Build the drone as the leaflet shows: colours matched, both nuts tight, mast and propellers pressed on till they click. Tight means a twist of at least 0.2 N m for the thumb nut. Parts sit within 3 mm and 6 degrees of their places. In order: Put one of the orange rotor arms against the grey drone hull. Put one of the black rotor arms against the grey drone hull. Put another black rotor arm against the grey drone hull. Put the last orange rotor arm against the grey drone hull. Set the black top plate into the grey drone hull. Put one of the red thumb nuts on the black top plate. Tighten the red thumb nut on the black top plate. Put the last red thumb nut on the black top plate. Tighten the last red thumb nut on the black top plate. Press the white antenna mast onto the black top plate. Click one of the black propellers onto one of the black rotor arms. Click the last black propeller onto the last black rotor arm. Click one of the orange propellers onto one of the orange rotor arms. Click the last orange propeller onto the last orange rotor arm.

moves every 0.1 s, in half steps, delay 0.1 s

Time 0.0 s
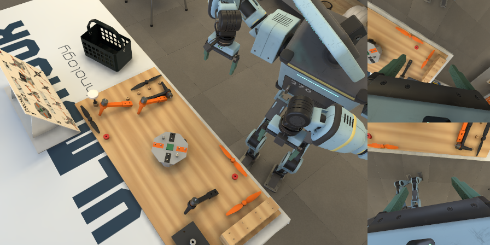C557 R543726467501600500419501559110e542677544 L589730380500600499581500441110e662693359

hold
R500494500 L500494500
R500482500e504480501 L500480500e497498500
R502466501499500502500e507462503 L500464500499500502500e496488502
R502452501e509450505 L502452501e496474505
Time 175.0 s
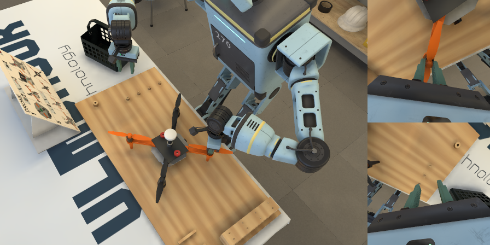C557 R451753477500600500401500514042e450707553 L540773399500600500514500599018e607709362

hold
hold
hold
hold
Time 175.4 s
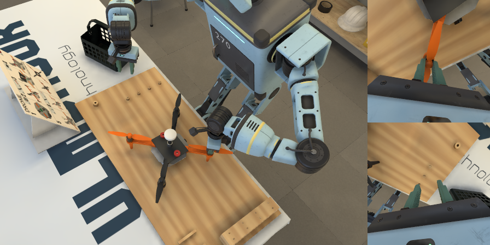C557 R450753476500600500401500514042e450707553 L540773399500600500514500599018e607709362

hold
L500500500
hold
hold
hold
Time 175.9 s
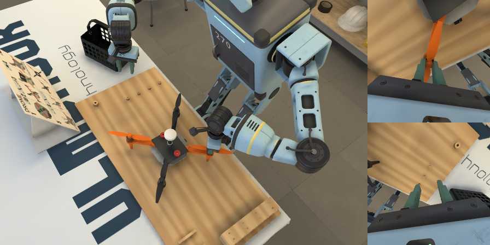C557 R450753476500600500401500514042e450707553 L540773399500600500514500599018e608709362

L500500500500500500524
hold
hold
hold
hold
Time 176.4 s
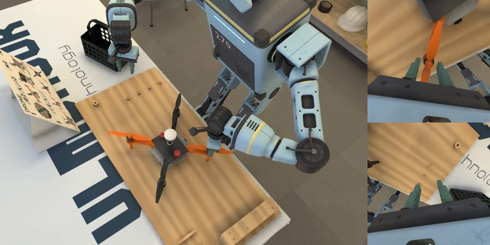C557 R450753476500600500401500514042e450707553 L540773399500600500514500599042e608709362

hold
L500482500
L500460500
L502434494
L511418483
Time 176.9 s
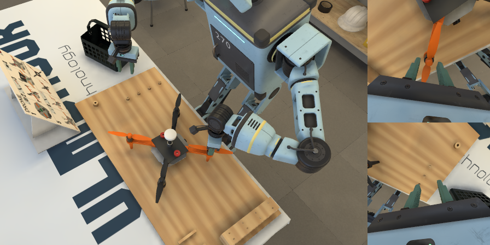C557 R450753476500600500401500514042e450707553 L540769399500600500514500599042e608707361

L527418463
L540430447
L536448449
L526466462
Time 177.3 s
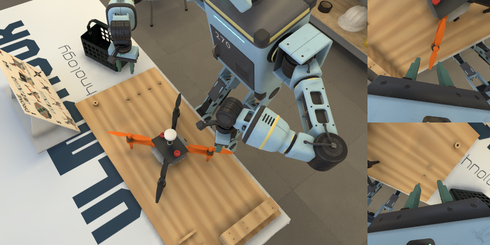C557 R450753476500600500401500514042e450707553 L545751391499600500514500599042e617699361

L514478476
L508488486
L506494492
L504496495
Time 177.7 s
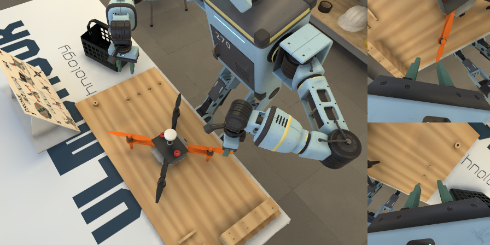C557 R450753476500600500401500514042e450707553 L549746385500600500514500599042e623696362

hold
hold
L500500500
hold
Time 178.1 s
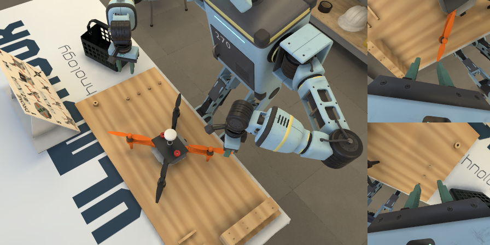C557 R450753476500600500401500514042e450707553 L550745385500600500514500599042e624696362

hold
hold
hold
hold
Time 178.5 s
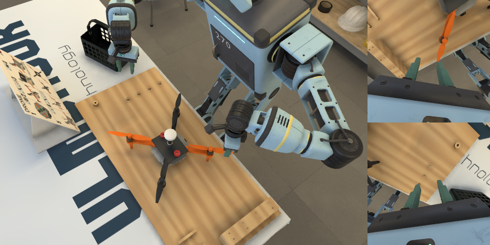C557 R450753476500600500401500514042e450707553 L550745385500600500514500599042e624696362

hold
hold
hold
hold
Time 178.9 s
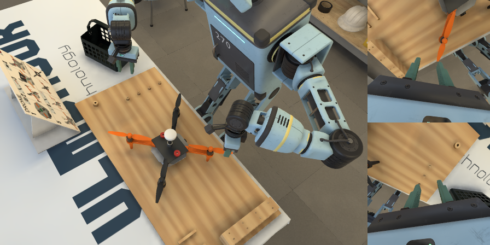C557 R450753476500600500401500514042e450707553 L550745385500600500514500599042e624696362

done
